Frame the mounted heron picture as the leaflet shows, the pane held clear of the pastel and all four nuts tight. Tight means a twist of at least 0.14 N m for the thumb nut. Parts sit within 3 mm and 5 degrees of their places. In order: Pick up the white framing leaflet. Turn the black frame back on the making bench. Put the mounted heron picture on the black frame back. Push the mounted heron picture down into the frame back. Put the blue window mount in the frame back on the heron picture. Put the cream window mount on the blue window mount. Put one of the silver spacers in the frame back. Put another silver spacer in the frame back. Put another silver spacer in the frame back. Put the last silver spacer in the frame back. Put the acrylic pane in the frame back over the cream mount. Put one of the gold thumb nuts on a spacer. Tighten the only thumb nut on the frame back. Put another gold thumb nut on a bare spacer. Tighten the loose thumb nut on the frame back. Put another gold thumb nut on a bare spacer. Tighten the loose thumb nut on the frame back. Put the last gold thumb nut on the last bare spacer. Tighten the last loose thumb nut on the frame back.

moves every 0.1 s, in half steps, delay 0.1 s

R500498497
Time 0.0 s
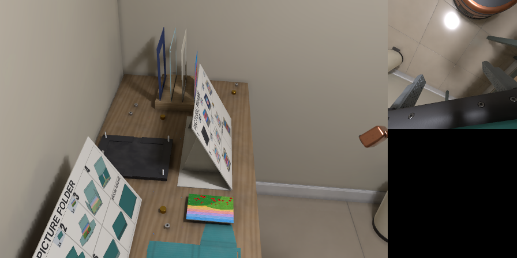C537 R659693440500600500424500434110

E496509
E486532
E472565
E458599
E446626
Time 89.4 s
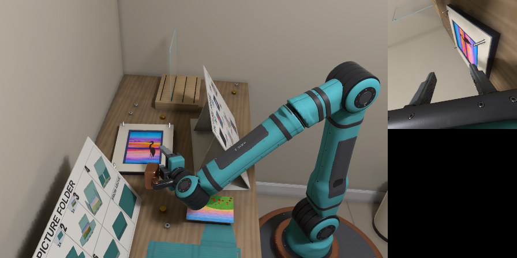C537 R484720500456521587498597476064

R520484450450540516500
R521496448448542516494
R521506445447544517500
R521510441446544516495
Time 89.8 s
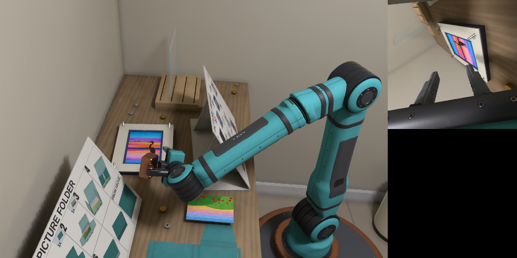C537 R487715493471540587483587454052

R521512438447544514500
R520512437447544515494
R519514435449546514500
R515514432448546515495
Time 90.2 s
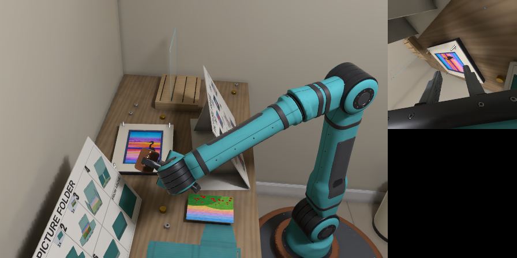C537 R490717483487563577462568437041

R513514429447546514500
R513514426448546514500
R511514424447546514500
R507516424448546514500
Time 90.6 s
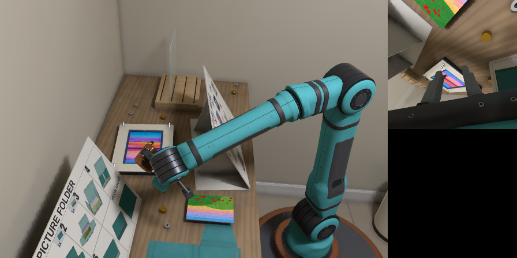C537 R492720472498582557441545433036

R506518424448546512500
R505520423448548512503
R504524423449548512500
R502528424449546512495
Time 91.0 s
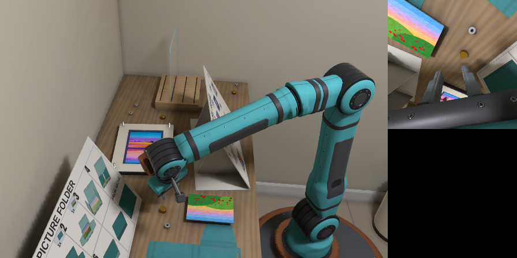C537 R493723459503595531422522442040

R500540433456540509500
R499552446463532509500
R499560466475522505500
R499558482
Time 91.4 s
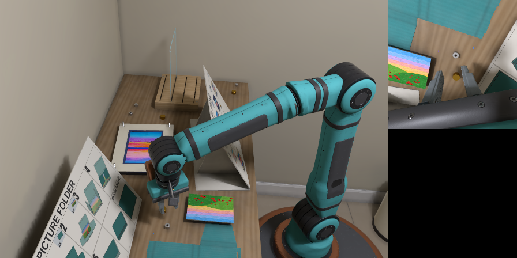C537 R493729448502600505409504459035

R502542494
hold
R503508499
hold
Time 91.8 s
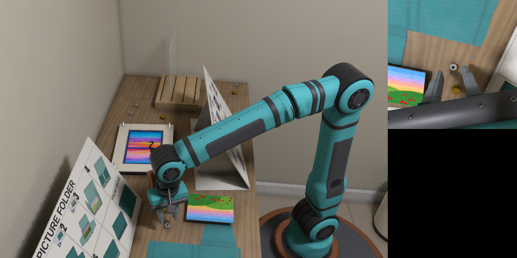C537 R492737446501600499407501463035

hold
hold
hold
R501516503
R500536504
